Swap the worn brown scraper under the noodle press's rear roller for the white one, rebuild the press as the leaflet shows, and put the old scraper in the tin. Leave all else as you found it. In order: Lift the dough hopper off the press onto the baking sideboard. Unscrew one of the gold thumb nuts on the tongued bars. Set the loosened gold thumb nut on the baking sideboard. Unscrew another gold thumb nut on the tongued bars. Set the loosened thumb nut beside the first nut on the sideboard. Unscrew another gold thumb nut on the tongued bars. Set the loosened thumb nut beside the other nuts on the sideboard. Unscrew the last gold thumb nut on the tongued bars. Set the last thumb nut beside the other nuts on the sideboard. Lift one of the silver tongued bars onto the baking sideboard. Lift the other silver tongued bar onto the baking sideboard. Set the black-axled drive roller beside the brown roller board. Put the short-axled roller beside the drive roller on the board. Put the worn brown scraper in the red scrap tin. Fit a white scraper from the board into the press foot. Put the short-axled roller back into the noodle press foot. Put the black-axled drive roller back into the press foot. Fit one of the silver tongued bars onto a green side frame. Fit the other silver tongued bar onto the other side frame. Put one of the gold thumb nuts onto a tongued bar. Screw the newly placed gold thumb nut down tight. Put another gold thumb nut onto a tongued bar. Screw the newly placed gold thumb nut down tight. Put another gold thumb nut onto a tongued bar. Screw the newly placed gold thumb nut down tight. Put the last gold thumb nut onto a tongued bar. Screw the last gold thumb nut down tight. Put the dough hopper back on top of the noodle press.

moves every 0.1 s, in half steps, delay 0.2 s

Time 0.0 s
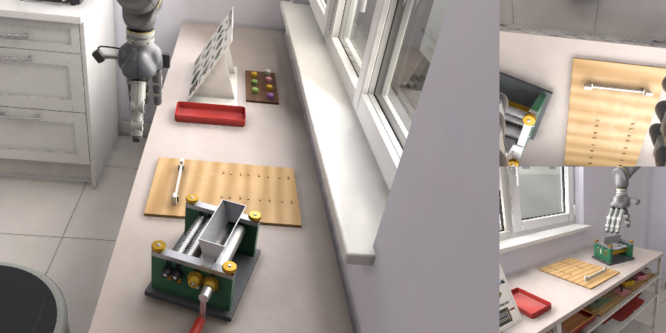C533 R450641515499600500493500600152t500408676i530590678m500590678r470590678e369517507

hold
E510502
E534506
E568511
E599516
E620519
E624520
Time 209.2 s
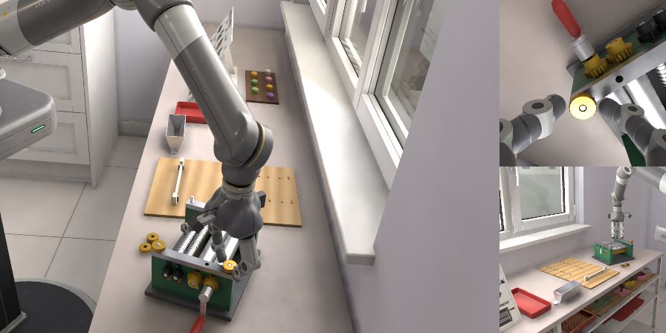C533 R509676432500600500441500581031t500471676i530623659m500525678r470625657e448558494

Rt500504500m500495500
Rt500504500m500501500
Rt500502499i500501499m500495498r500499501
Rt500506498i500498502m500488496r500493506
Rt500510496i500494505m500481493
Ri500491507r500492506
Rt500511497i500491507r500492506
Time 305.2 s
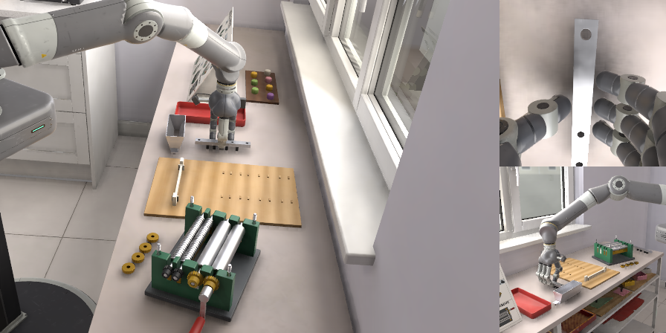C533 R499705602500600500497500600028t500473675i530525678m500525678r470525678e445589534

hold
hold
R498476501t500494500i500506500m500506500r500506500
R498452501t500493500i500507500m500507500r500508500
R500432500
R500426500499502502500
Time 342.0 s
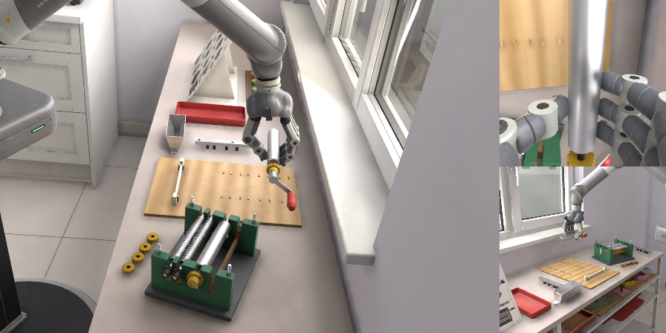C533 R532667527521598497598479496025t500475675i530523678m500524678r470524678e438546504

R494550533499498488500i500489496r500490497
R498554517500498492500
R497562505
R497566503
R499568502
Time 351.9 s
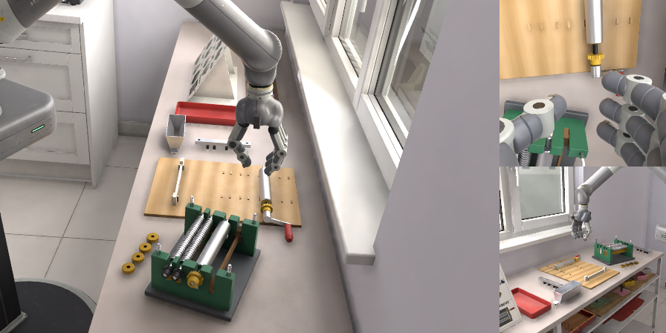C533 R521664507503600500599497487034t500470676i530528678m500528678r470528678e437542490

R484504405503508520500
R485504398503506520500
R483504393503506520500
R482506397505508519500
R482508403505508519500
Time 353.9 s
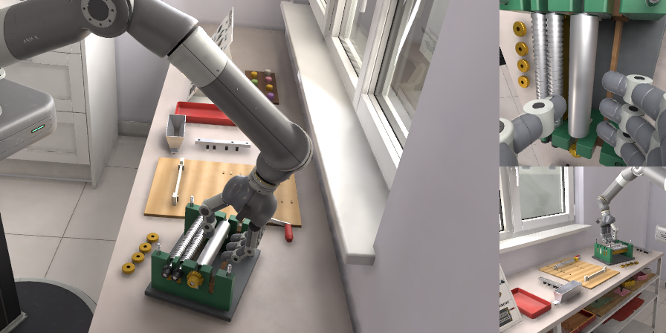C533 R503681456463592512588539474035t500470676i530528678m500528678r470528678e449561463

R489526505t500506498i500497499m500497499r500497499
R492514502t500499500i500499500m500499500r500499500
Rr500500501
Ri500501501r500501501
hold
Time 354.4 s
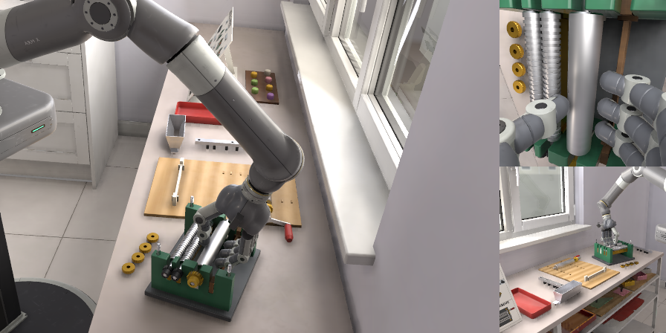C533 R501686457463592512588539474030t500473675i530526678m500526678r470526678e450562463

hold
R498502501r500500499
hold
R498502501
R498502501
R500504500
R500504500
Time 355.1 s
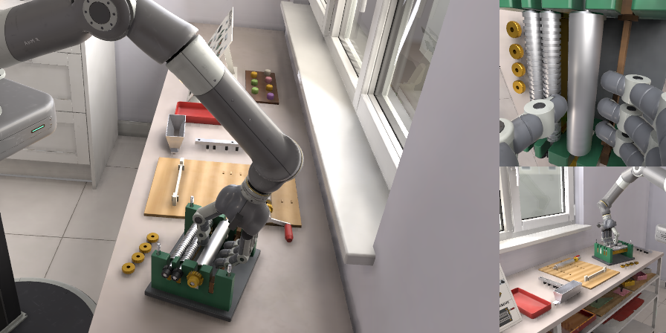C533 R501686457463592512588539474032t500471675i530527678m500526678r470526678e449562463

hold
R498502501
R498502501
R498504501
hold
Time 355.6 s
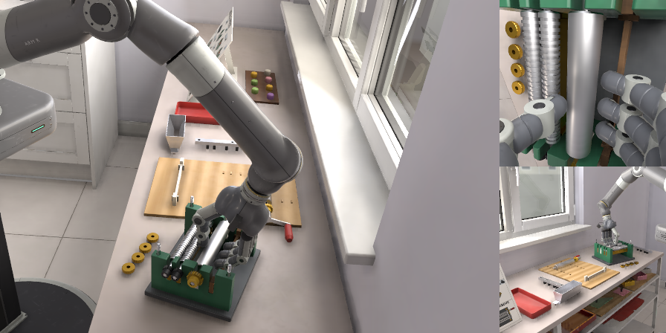C533 R500687457463592512588539473032t500471675i530527678m500526678r470526678e450563462

R498504501
R498504501t500500501
R498506501
R496506501t500499501i500501499
R500500500
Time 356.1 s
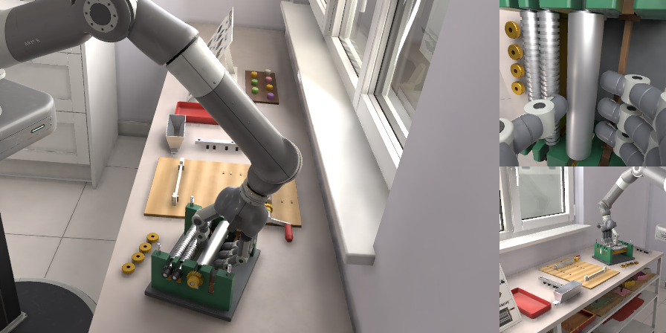C533 R500688457463592512588539474031t500472675i530526678m500526678r470526678e450563462

Rt500498501
Rt500498501
Ri500500501
Rt500498501
hold
Rt500499500i500496500m500496500r500496500
Rt500501500i500495500
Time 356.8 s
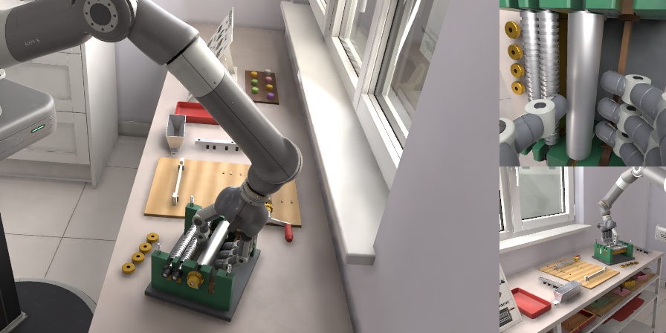C533 R500687457463592512588539474031t500472676i530526678m500526678r470526678e450563462

Ri500495500m500496501
Ri500495500m500496500r500496500
Ri500499500m500499500r500501501
Rt500509497i500496498m500496498r500497499
Rt500516494i500493497m500493497r500494498
Rt500520493i500490497m500490497r500491497
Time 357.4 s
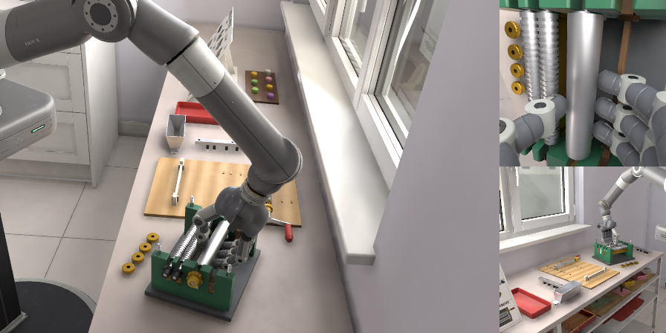C533 R500688457463592512588539473027t500472676i530523678m500523678r470523678e450563462

Ri500490497
Rm500490497r500491497
Ri500489497
hold
hold
hold
hold
R500502500
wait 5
R501498502
R501496502
R500494500
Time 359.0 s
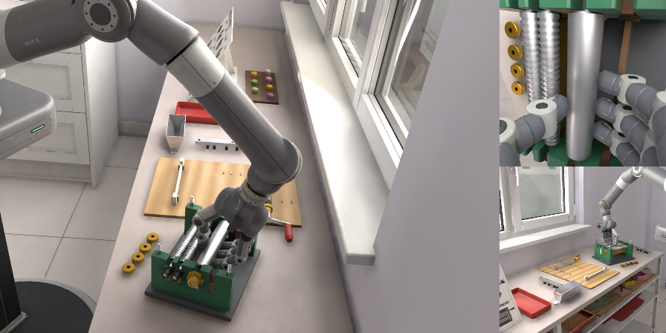C533 R500688457463592512588539473025t500474675i530522678m500522678r470522678e450563463

R500490500
R500490500
R500490500
R500490500
hold
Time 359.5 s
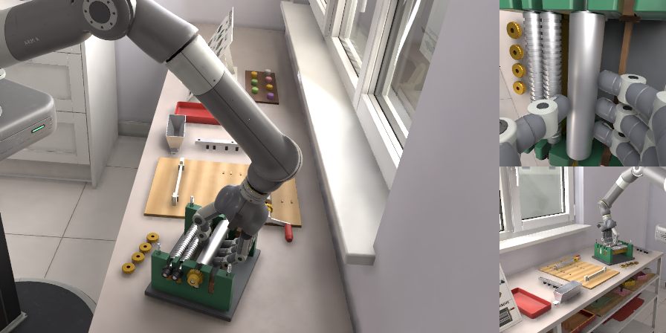C533 R500686457463592512588539473024t500475675i530523679m500522678r470522678e449562463

R500492500
hold
hold
hold
hold
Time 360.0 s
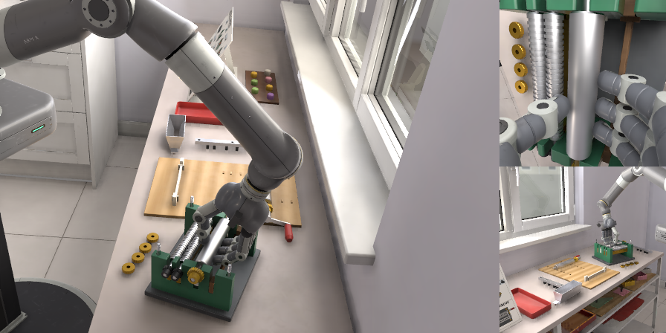C533 R500685457463592512588539473024t500475675i530523678m500522678r470522678e449561463

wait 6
R500492500
R498488501
R498486501
R500484500
R500484500
R500484500t500516494i500488495m500489496
R499480498
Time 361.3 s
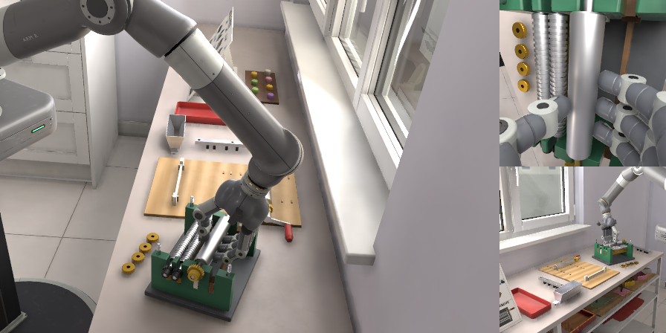C533 R500682457463592512588539473024t500475675i530523679m500522678r470522678e448559463

R499478498
R500476500
R500476500
R500474500
R499476498
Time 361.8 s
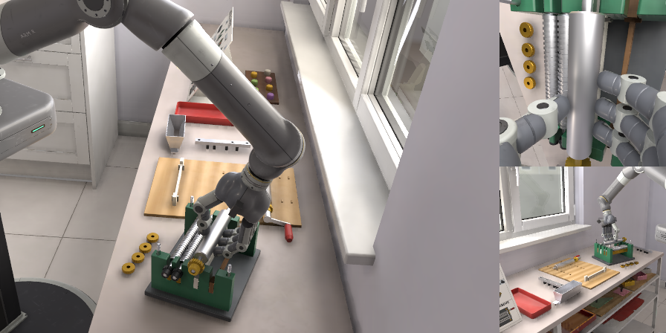C533 R500677457463592512588539473024t500475675i530522678m500522678r470522678e446556463

hold
R500494500
hold
hold
hold
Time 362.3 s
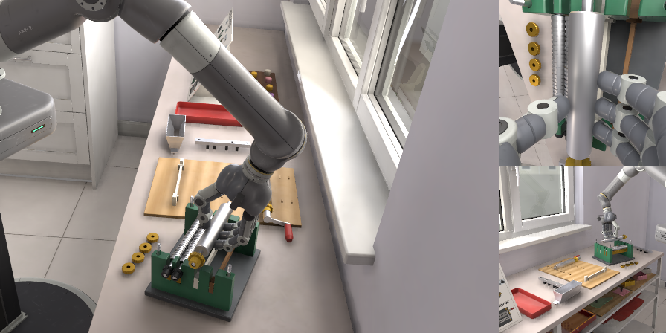C533 R500674457463592512588539473024t500475675i530522678m500522678r470522678e445555464

R499482504499500498500
R499466513499500496500
R498462523498500492500
R498470532497498490500
R498482540497494490500
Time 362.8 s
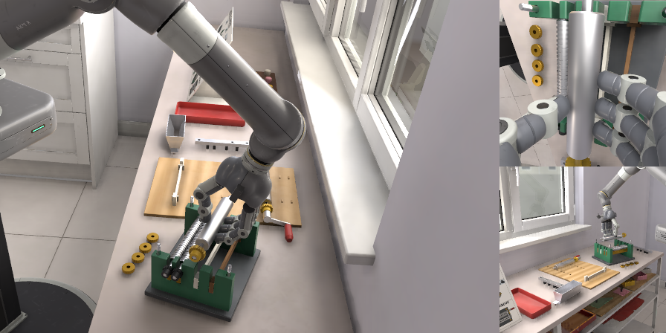C533 R500669460466593511590535473024t500475675i530522678m500522678r470522678e442550466

R501490548498494492500
R500492554498494492500
R502492560498494492500
R503494563500494492500
R504496567500492492500
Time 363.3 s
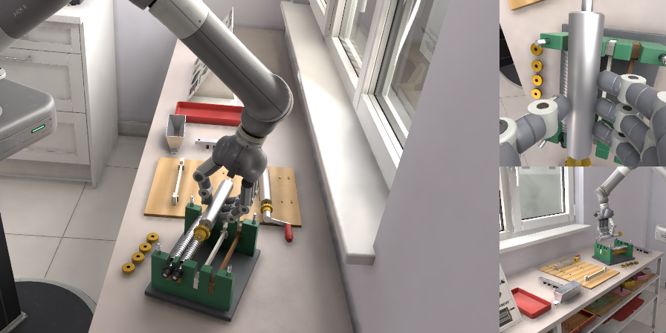C533 R500666475474596507594527478024t500475675i530522678m500522678r470522678e438543473

R504494569497492490500
R503496572497494490500
R503496572500494492500
R504496569500494492500
R505496565498494492500
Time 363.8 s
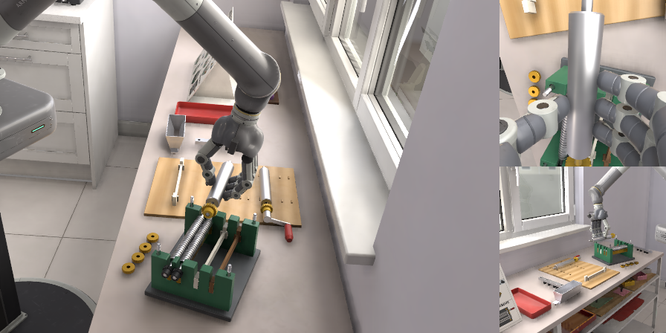C533 R501666493481598504597519483024t500475675i530522678m500522678r470522678e435539481

R503498563498494492500
R503502563500494492500
R505504563500494494500
R505506565500494494500
R506512567500494494500
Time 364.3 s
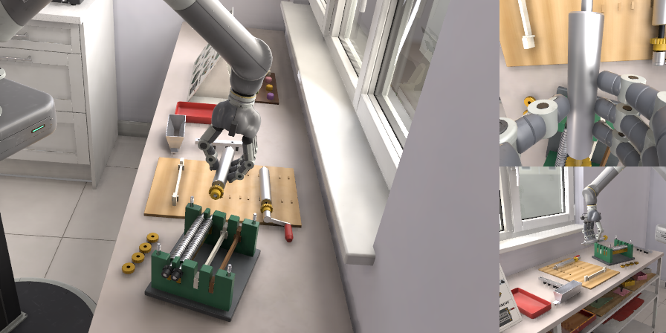C533 R503667510488599502599512489024t500475675i530522678m500522678r470522678e434539490

R505516565500494494500
R505518563500494494500
R506520561500494494500
R505524557500494494500t500516495i500490497r500490497
R503526551500494494500
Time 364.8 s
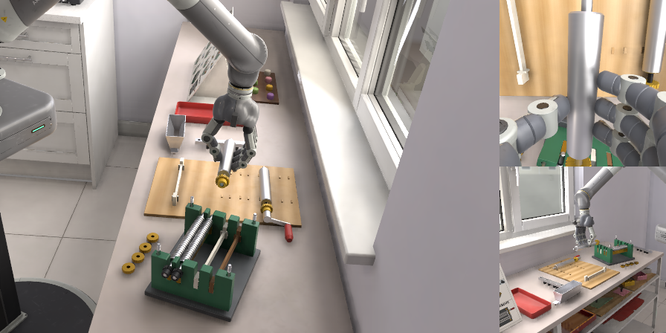C533 R504673528494600501600507494024t500475675i530522678m500522678r470522678e436543499

R502526547501494496500
R503528543501494496500
R502536539501496496500t500513495i500493499m500494499r500494499
R501550533499498496500t500508497i500495499m500496500r500496499
R499498498500500500500t500495505i500501503m500503503r500502503
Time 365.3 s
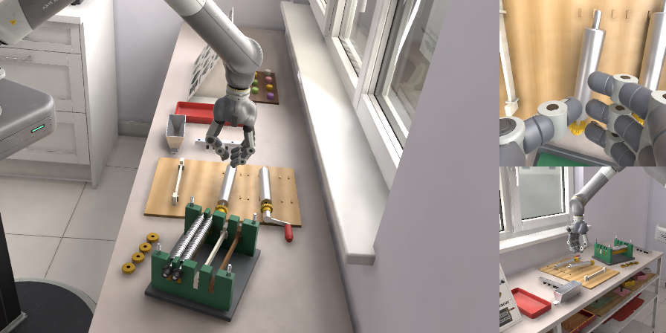C533 R505681541498600501600502500000t500490671i530512675m500512674r470513675e439549506

Ri500502503m500502503r500502503
Rt500495505i500501503m500500502r500501503
Rt500500502i500497501m500497501r500497501
Rt500503501i500495500m500496500r500496500
Rt500504500i500495500m500496500r500495500
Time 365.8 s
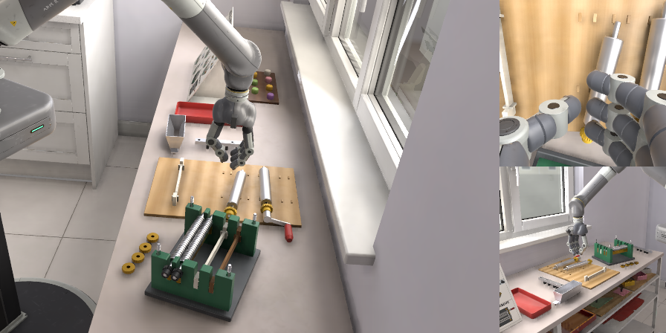C533 R505681541498600501600502500004t500486675i530512678m500513678r470513678e439548506

Rt500504500m500495500r500495500
Rt500504498i500498499m500498499r500498499
Rt500511495i500494497m500494497r500495497
Rt500518491i500490496m500490496r500492496
Rt500518491m500489496r500492497
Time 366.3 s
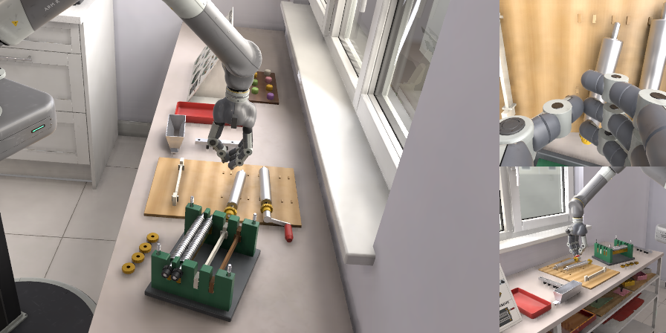C533 R505681541498600501600502500000t500490675i530506677m500510678r470507677e439548506

Rt500516492
hold
hold
Rm500487495
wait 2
R499492488500502500500t500510495i500503501m500489496r500502501
R500482471t500499499i500511503m500497498r500510503
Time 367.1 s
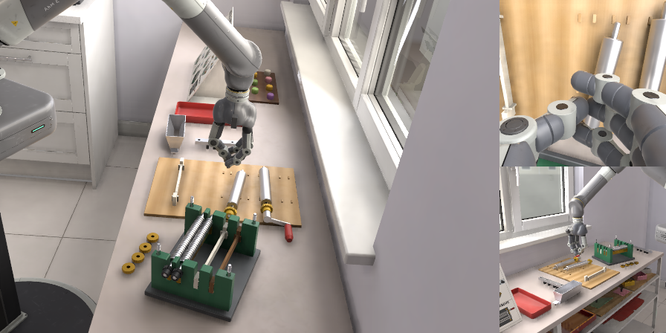C533 R505681541498600501600502500000t500495674i530497674m500512679r470499674e439548506

R498472449499504498500t500488502i500518504m500504500r500517504
R498466432499506498500t500487502i500517503m500505500r500516503
R499466421499508498500m500505500
R503470418502508499500t500494501
R505478418500508500500t500497500
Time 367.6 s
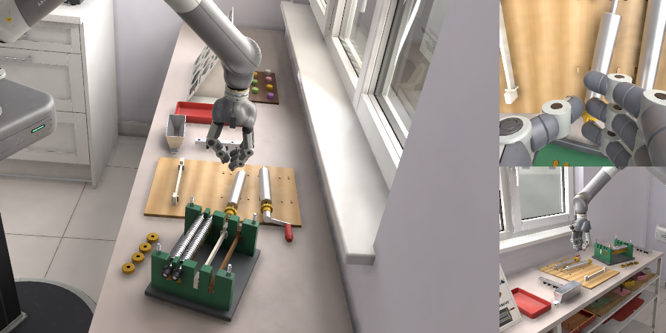C533 R505674526499600501600501495009t500483676i530515678m500516678r470516678e435541498

R507484417500510500500
R511490418500510500500
R514492415500510500500
R516494413498510501500
R518494414498510501500
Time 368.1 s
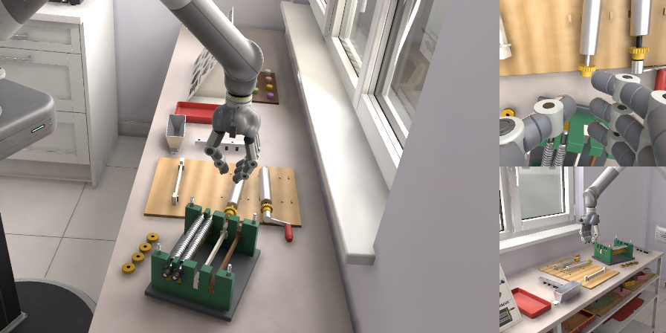C533 R508670506500600501599500487013t500481676i530517678m500517678r470517678e433537487

R516496415500508500500
R512498416500508500500
R506502415500510500500
R498510416500508500500
R491520415500508500500
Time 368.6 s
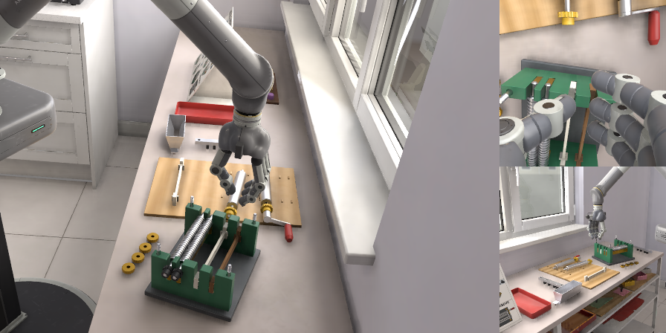C533 R512669480500600501597500477013t500480676i530517678m500517678r470517678e434539478

R486530417500508500500
R485542431500506500500
R490552447
R493554467
R495548483
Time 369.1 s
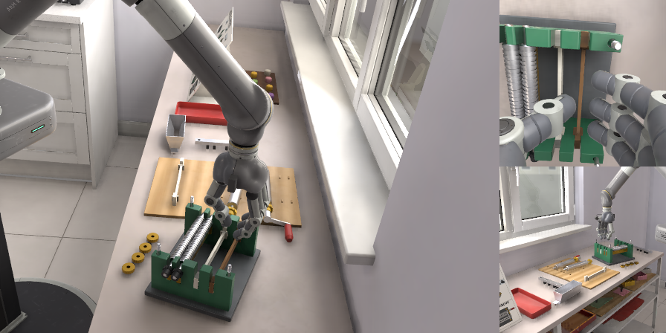C533 R509679460500600502596501472014t500480676i530517678m500517678r470517678e437543468

R498532492
hold
hold
R498498501
hold
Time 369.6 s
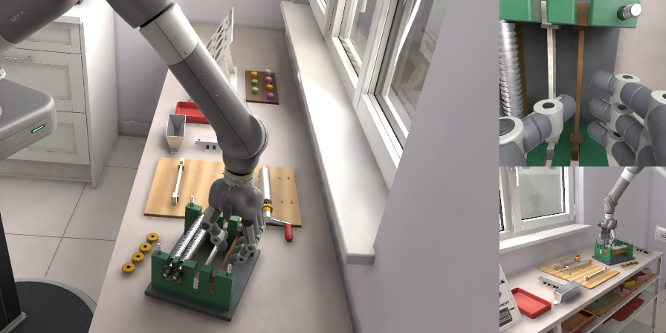C533 R509686457500600501596501472014t500480676i530517678m500517678r470517678e440547466

R500502500500502500500
R500506500
R500508500
R500510500
R500510500
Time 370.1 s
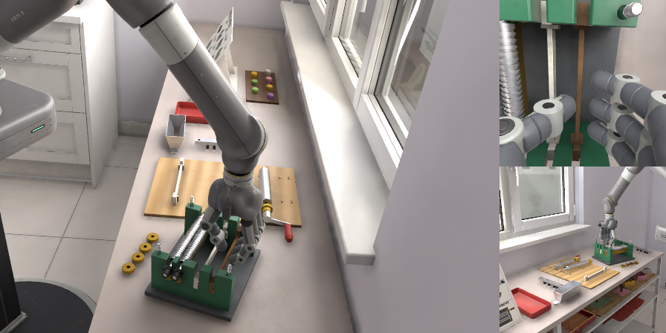C533 R509687457500600501596501471014t500480676i530517678m500517678r470517678e440547466

R500510500
R500510500
R500512500
R500512500
R500512500
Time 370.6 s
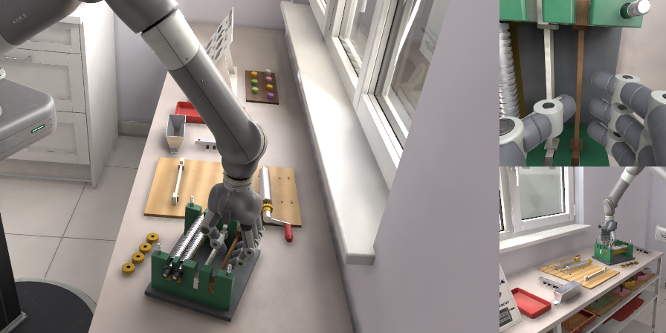C533 R509689457500600501596501471014t500480676i530517678m500517678r470517678e442549466

R500510500
R500510500
R500510500
R500508500
R500506500
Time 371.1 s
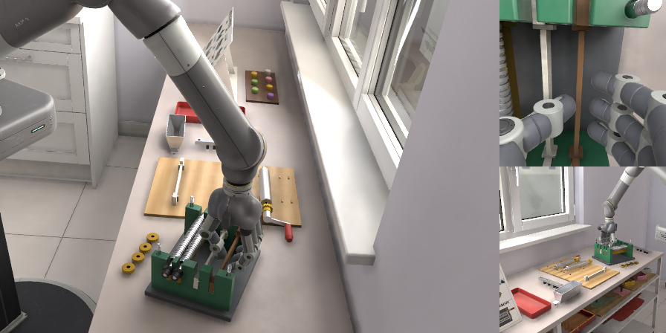C533 R509693457500600501596501471014t500480676i530517678m500517678r470517678e443551466

hold
hold
hold
R498500501i500495500m500495500r500495500
R496500501
R494500502i500495500m500495500
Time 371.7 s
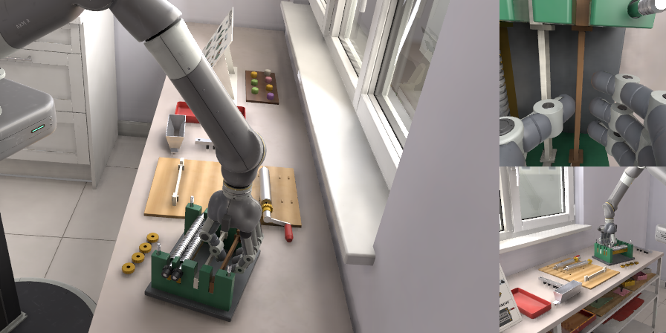C533 R509694457500600501596501471012t500480676i530515678m500515678r470515678e443551465

R494500502i500495500m500495500r500495500
Ri500495500m500495500r500495500
Ri500495500m500495500r500495500
Rt500501500i500499499m500499499r500500499
Rt500505498i500497498m500498498r500498498
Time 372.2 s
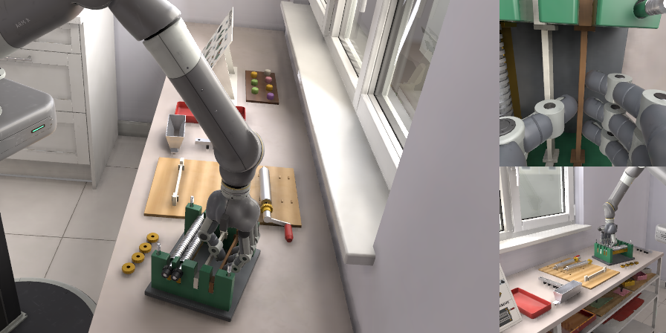C533 R508694457500600501596500471004t500482675i530510678m500510678r470510678e443551466

Rt500509496i500495497m500496497r500496497
Rt500510496m500494497r500495498
Rt500508497m500494498
hold
Ri500494497
Ri500494498
R498498501
R500494500
R500490500
R500488500
R498488501
R498486501
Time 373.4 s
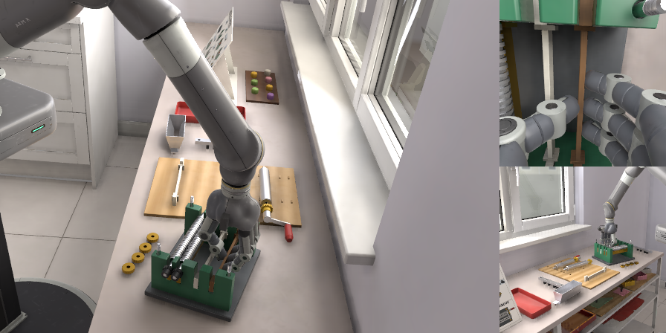C533 R508692457500600501596500471002t500484674i530509678m500509678r470509677e442550466

R500486500
R500488500
R498490501
R498492501
hold
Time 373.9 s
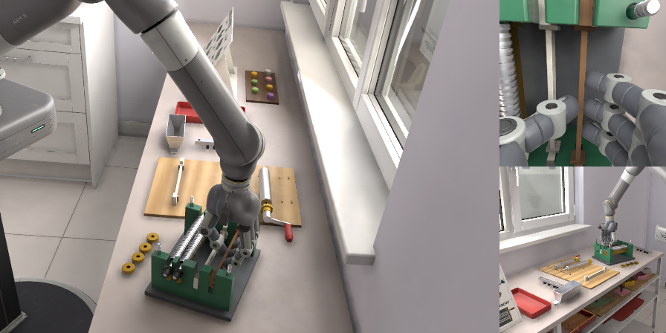C533 R508689457500600501596500471002t500484674i530509678m500509678r470509677e441548466

hold
hold
R500486500
R500472500
R498466501
